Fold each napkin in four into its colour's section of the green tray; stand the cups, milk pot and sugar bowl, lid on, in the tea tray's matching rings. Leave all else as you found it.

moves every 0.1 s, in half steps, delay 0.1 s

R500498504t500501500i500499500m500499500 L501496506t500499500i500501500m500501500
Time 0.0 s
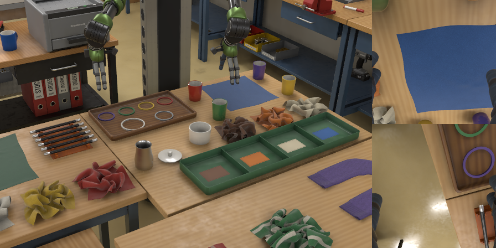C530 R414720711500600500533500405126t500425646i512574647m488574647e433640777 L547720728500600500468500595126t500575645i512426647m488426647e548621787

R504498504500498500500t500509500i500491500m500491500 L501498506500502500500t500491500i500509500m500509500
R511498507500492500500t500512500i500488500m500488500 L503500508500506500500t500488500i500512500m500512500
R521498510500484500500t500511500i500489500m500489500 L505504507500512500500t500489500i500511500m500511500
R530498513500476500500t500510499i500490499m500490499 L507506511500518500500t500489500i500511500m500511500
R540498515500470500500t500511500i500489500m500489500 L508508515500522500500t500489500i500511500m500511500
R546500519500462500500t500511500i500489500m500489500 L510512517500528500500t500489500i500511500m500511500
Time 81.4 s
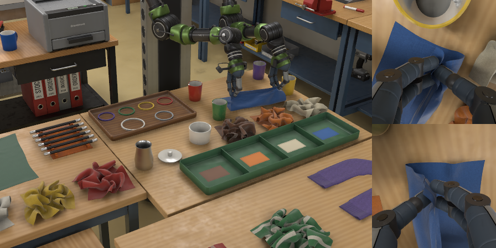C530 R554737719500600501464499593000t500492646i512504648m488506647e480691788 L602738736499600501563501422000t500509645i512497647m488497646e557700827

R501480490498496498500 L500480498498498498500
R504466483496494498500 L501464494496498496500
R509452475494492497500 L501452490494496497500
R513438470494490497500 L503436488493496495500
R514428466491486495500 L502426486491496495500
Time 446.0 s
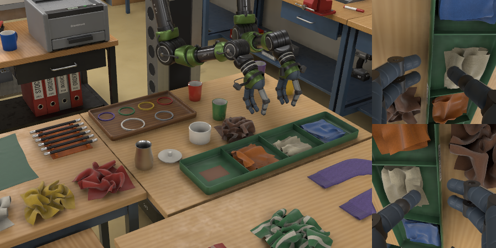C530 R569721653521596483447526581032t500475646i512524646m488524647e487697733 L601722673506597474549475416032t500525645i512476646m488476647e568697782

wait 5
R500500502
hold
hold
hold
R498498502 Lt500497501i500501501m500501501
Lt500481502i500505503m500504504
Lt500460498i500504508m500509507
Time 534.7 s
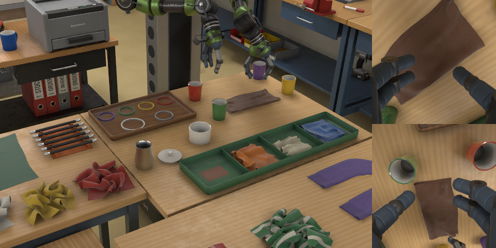C530 R529703708500600500458500591046t500468645i512531647m488531647e444650763 L579725737501600496596498474046t500532646i512469646m488469646e561651829

R482460480 L484480488504460502500
R482462482500504500500 L484480488504460502500
R484464482498504500500 L484482488504462502500
R486466484 L484484488504462502500
R488468483500504500500 L484484488504462500500
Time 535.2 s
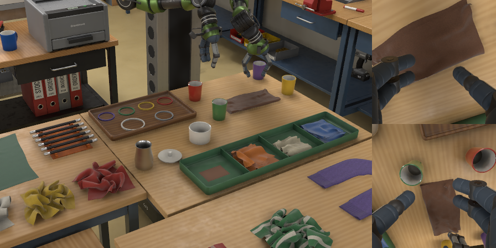C530 R525695704500600500460500592046t500468645i512531647m488531647e445650765 L577721734501600499600499501046t500532646i512469646m488469646e562653821

R488472485500504500500 L485484490502462500500
R488472485 L485484490502462500500
R488474487 L485486490500462500500
R491476489500502500500 L485486490500462500500
R491478489500504500500 L487488491500460500500
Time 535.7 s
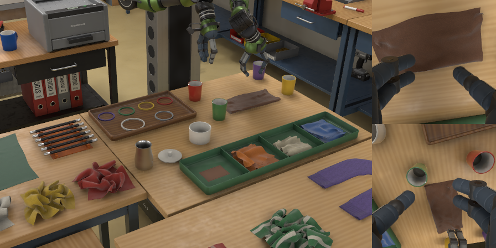C530 R523690701500600500462500592046t500468645i512531647m488531647e446650766 L574719732501600500597499524046t500532646i512469646m488469646e562653814

R491480489 L487488489500462500500
R493482491 L487488491500464502500
R495484493 L489490491500468502500
R495488495500502502500 L491492495500474500500
R498492496 L494494497500480500500
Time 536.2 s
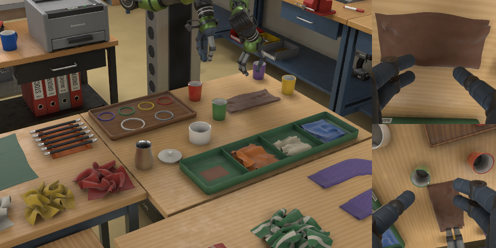C530 R522686699500600500463500593046t500468645i512531647m488531647e448650766 L571716730500600500587500550046t500532646i512469646m488469646e561653808

hold
hold
R498498502
hold
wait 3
R498498504 L498500504
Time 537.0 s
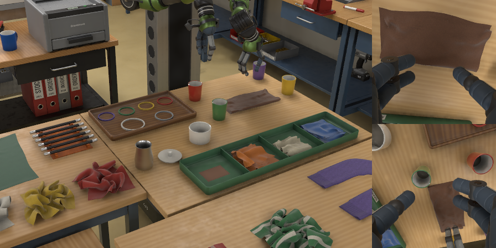C530 R521685698500600500464499593046t500468645i512531647m488531647e449651765 L571716729500600500583500556046t500532646i512469646m488469646e561653805

hold
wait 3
R500506502e498508500 L500506502e500508498
R500520502e498520500 L500518502e500520498
R500536502e498536500 L500536502e500536498
R500552502e496546502 L498552502e500548498
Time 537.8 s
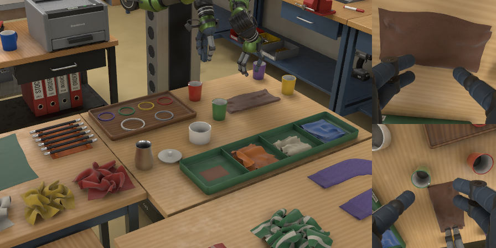C530 R521686698500600500464499593046t500468645i512531647m488531647e449652765 L571717730500600500583500555046t500532646i512469646m488469646e561654806

R500564502e496552502 L498564502e500554498
R498562502e496554502 L498564502e500556498
R498558502e496556502 L500560502e500556498
R498554502e498556502 L500554502e500556498
R500554502e498556500 L500552502e500556498
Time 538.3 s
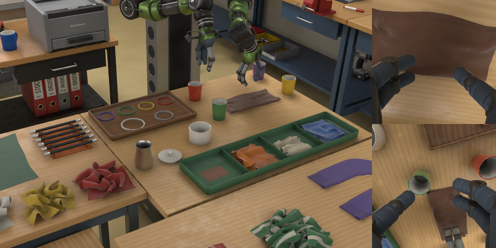C530 R521698698500600500464499593046t500468645i512531647m488531647e448661766 L570729730500600500583500555046t500532646i512469646m488469646e561664806

R500552502e498556500 L500552502e500556498
R500554502e498556500 L498554502e500556498
R500554502e498556500 L498554502e500556498
R498554502e498556500 L498554502e500556498
R498552502e498556500 L500552502e500556498
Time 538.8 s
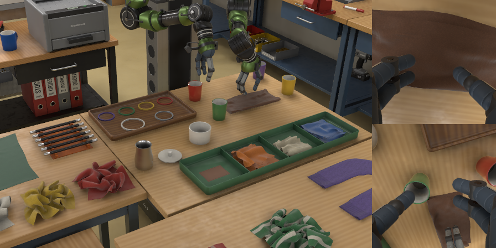C530 R521708698500600500464500593046t500468645i512531647m488531647e449672766 L571738730500600500583500556046t500532646i512469646m488469646e561675806

R498544502e500556500 L500546502e500556500
R500530502e502546498 L500532502e500546500
R500516502
hold
hold
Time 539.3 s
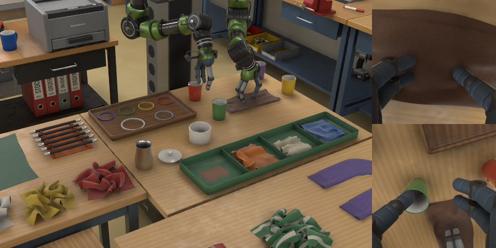C530 R521717698500600500464500593046t500468645i512531647m488531647e449682765 L571748729500600500583500555046t500532646i512469646m488469646e561685806

hold
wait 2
L500502502
L500504502
hold
L498504502
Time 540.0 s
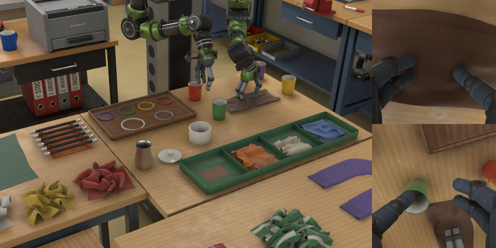C530 R521717698500600500464499593046t500468645i512531647m488531647e449683765 L571748730500600500583500555046t500532646i512469646m488469646e561685806

L498504502
hold
hold
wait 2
L500502502500504500500
L500504502500508500500
